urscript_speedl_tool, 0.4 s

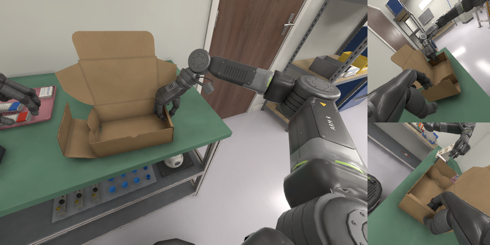R -30 392 403, -5 100 -2, -93 -5 -35, 3, tips 16 39 122, 22 57 124, 6 57 123, -10 43 56, -22 42 51. L -365 277 261, 22 97 14, -81 26 -53, 40, tips 15 -18 124, 24 -73 126, 6 -73 125, -10 -41 65, -21 -39 60. Base. Head -32 38. Camera 444, 6 72 69, 100 -9 0

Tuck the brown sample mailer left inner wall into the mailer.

speedl(in_tool([0.000, 0.001, 0.000, 0.00, 0.00, 0.00]), a=5) # right
rq_move(255) # right
set_thumb([0.000, 0.000, 0.000]) # right
set_index([0.000, 0.000, 0.000]) # right
set_middle([0.000, 0.000, 0.000]) # right
set_ring([0.000, 0.000, 0.000]) # right
set_little([0.000, 0.000, 0.000]) # right
speedl(in_tool([-0.001, 0.019, -0.001, 0.02, 0.00, -0.04]), a=5) # left
rq_move(26) # left
set_thumb([0.000, 0.049, 0.003]) # left
set_index([0.000, -0.051, 0.001]) # left
set_middle([0.000, -0.056, 0.000]) # left
set_ring([0.000, 0.000, 0.000]) # left
set_little([0.000, 0.000, 0.000]) # left
set_base([0.000, 0.000, 0.000])
set_head([0.00, 0.00])
